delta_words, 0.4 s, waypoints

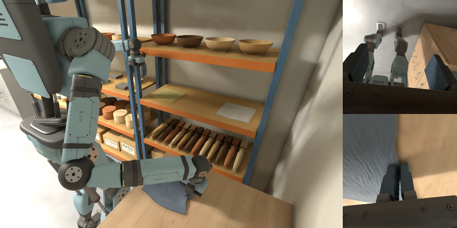R 77 663 491, -13 99 8, 84 16 -53, 8. L -223 364 1181, 0 100 0, 85 0 -52, 94. Camera 1578, 0 50 87, 100 0 0

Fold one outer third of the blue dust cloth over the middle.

R right 9 up 8 near 6 ccw 2 close 1 L right 0
